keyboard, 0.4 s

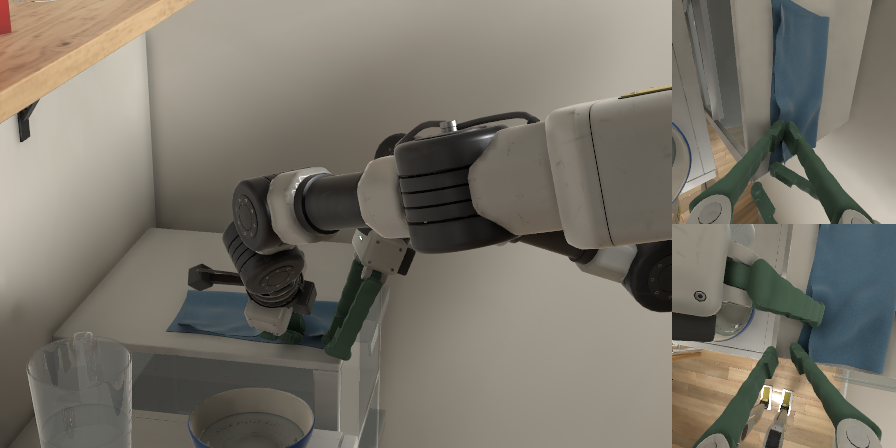R 8 682 1273, -36 92 -15, -12 11 99, 20. L -54 685 1313, 9 74 67, 28 -66 70, 0. Camera 1582, 0 38 93, 100 -1 0

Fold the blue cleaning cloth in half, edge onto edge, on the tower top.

R> a2 r23 w13 z4
